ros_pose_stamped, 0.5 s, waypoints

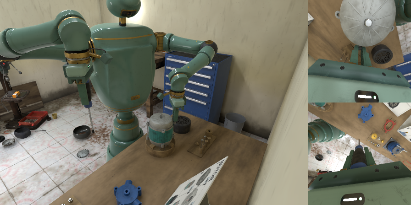R 425 -332 413, 0 0 -100, 87 -49 0, 29. L 413 75 186, 2 -2 -100, -88 47 -2, 10. Base. Camera 971 -456 676, -72 52 -47, 58 82 1
right_pose: {position: {x: 0.4246, y: -0.3322, z: 0.4132}, orientation: {x: -0.864, y: -0.503, z: -0.002, w: 0.001}}
right_gripper: {position: 0.0290}
left_pose: {position: {x: 0.4128, y: 0.0750, z: 0.1855}, orientation: {x: -0.513, y: 0.858, z: -0.011, w: 0.003}}
left_gripper: {position: 0.0096}
base: {forward: 0.0000, left: 0.0000, turn_left: 0.000}

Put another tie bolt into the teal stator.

right_pose: {position: {x: 0.4245, y: -0.3323, z: 0.4134}, orientation: {x: -0.864, y: -0.503, z: -0.002, w: 0.001}}
right_gripper: {position: 0.0189}
left_pose: {position: {x: 0.4119, y: 0.0759, z: 0.1797}, orientation: {x: -0.513, y: 0.858, z: -0.015, w: 0.001}}
left_gripper: {position: 0.0000}
